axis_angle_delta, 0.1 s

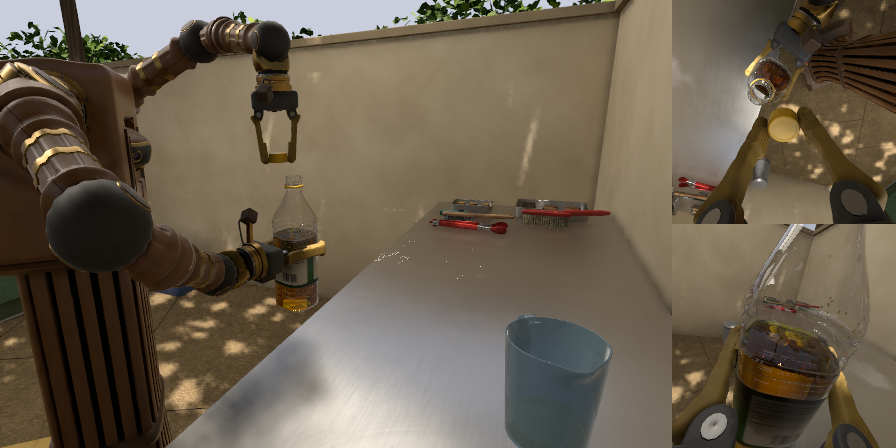R 451 -173 1070, 85 52 0, 52 -85 -3, 88. L 419 -148 1252, 0 0 -100, -99 15 0, 34. Camera 260 -971 1329, 31 92 -26, 94 -33 -3

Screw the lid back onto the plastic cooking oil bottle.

right position: -1.6 3.0 0.2; rotation: -0.79 -0.38 0.49 2.0; gripper: 7.9
left position: 0.0 0.0 0.1; gripper: 2.4
